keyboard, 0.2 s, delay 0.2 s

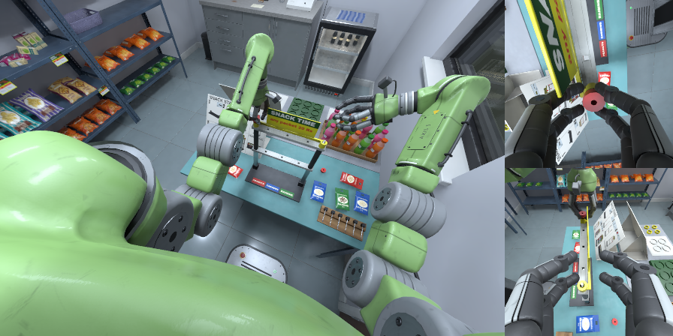R 297 399 441, -74 57 34, 41 0 91, 30, tips 19 -23 146, 18 23 147, -18 23 147, -18 -23 147. L 19 502 549, 0 100 0, -58 0 -82, 14, tips 20 15 146, 18 -14 146, -18 -14 146, -18 16 146. Base. Camera 919, 0 86 51, 100 0 0

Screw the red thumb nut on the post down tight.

L> q3 z13 thumb 0 1 -1 index 0 1 -1 middle 0 1 0 ring 0 1 0
